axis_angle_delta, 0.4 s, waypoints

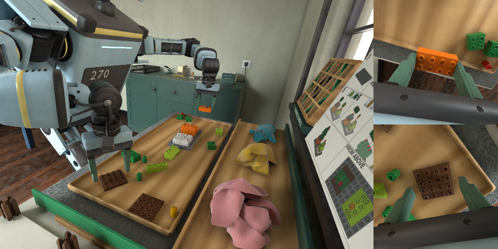R 393 -319 41, 0 0 -100, -53 -85 0, 75. L 485 267 87, 0 0 -100, -100 -7 0, 63. Base. Camera 721 -639 373, -32 86 -39, 93 37 7

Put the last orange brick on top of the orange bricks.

right position: 0.0 0.0 -0.1
left position: -1.1 -13.1 -0.1; rotation: 0.34 -0.04 -0.94 0.5; gripper: 5.3
base: 0.0 0.0 0.0
